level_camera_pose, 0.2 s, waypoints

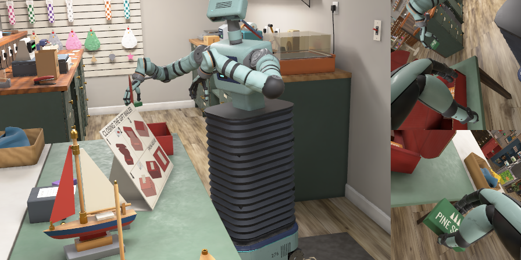R -331 518 2458, 0 100 0, -70 0 -72, 44, tips 13 9 104, 18 66 105, 4 66 105. L 2 441 2148, 0 100 0, 65 0 -76, 70, tips 13 2 105, 18 -80 106, 4 -80 105. Base. Camera 664, -1 26 96, 100 4 0
R417630864500600500430500428044t500500500i500500500m500500500 L500610787500600500565500424070t500500500i500500500m500500500 B500500500

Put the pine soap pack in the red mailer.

R423630856501600500438501421029t502528494i499484497m500489497 L501611787500600500565500424070
